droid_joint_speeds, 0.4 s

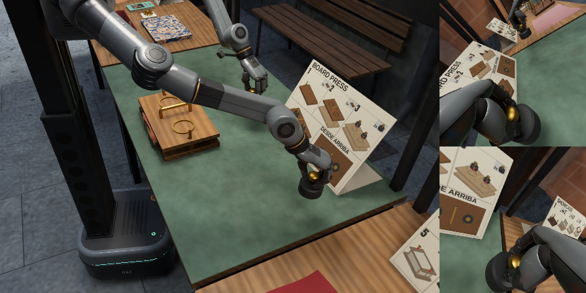R joints 43 47 -48 41 61 -33 18, 699 -515 156, 0 0 -100, 97 -24 0, 10, tips 16 33 123, 25 59 124, 6 59 125, -13 53 121. L joints 87 24 -130 72 14 -2 103, 605 -53 156, -1 1 -100, -65 76 1, 9, tips 17 -33 123, 25 -62 124, 6 -56 124, -13 -54 121. Torso joints 874. Base. Camera 367 -1217 899, 7 76 -65, 99 -10 -1

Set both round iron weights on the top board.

[-0.22, 0.19, 0.05, 0.52, -0.20, -0.06, 0.25, 0.99, 0.000, 0.000, 0.000, 0.000, 0.000, 0.000, 0.000, 0.000, 0.000, 0.000, 0.000, 0.000, 0.01, 0.12, 0.04, 0.18, -0.06, -0.08, -0.01, 1.00, 0.000, 0.000, 0.000, 0.000, 0.000, 0.000, 0.000, 0.000, 0.000, 0.000, 0.000, 0.000, 0.000, 0.000, 0.000, 0.000]
